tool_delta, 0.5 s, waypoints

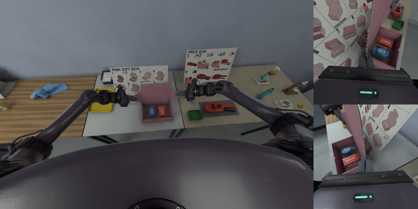R 147 615 418, -79 56 25, 30 -1 95, 2. L -154 634 391, 70 62 37, 46 1 -89, 2. Base. Camera 797, 0 88 47, 100 0 0

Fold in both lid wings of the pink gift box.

R504483503465501524498 L502516504533501473498 B500500500
